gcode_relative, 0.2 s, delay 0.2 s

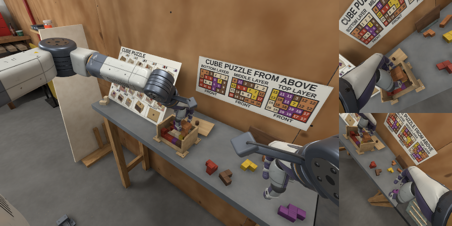R 480 -250 193, 0 0 -100, 94 35 0, 17, tips 15 24 124, 15 69 126, 7 44 74, -10 40 66, -22 39 60. L 607 52 105, -1 -3 -100, -100 3 1, 22, tips 14 -21 124, 15 -72 126, 7 -44 66, -10 -42 58, -21 -40 53. Camera 198 -224 516, 62 53 -59, 65 -76 0

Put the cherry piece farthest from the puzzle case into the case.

T1 G91 G1 X0.0 Y0.0 Z0.0 A0.0 B0.0 C0.0 S17.3
T2 G91 G1 X0.6 Y-0.7 Z-12.2 A0.0 B0.0 C0.0 S7.3
